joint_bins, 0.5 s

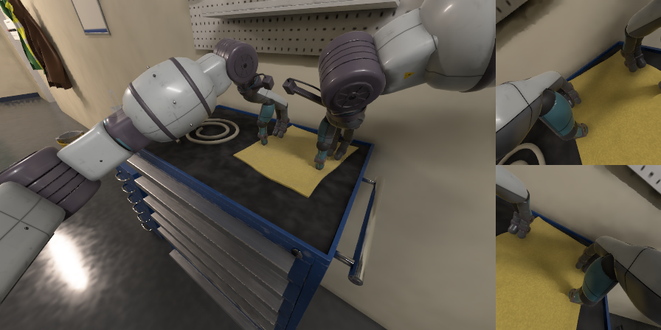R joints 5 135 36 130 -98 81 -55, 637 -280 982, 5 1 -100, 60 -80 2, 53, tips 21 22 153, 30 95 154, 6 95 154. L joints 116 16 -62 90 72 -77 16, 784 -167 983, -3 -5 -100, -60 80 -2, 52, tips 21 -22 154, 30 -95 155, 6 -95 154. Torso joints 280. Camera 264 -12 1246, 81 -12 -58, -14 -99 0

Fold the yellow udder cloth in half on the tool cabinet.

128 125 128 127 131 126 125 118 128 127 129 128 128 128 128 128 129 130 125 126 124 130 123 127 119 128 128 128 128 128 128 127 128 129 128
